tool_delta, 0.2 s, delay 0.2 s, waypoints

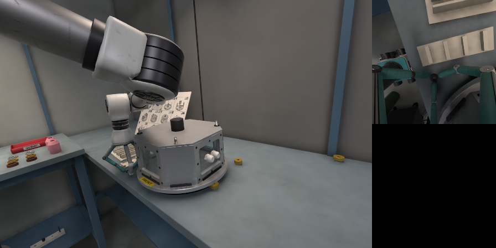R -267 349 614, -4 100 0, 100 4 2, 21, tips 0 -16 167, 15 9 167, -15 9 167. Base. Camera 328, -3 25 97, 99 10 0

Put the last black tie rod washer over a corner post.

R500500502500500501479t500505499i494496499m506497499 B500500499
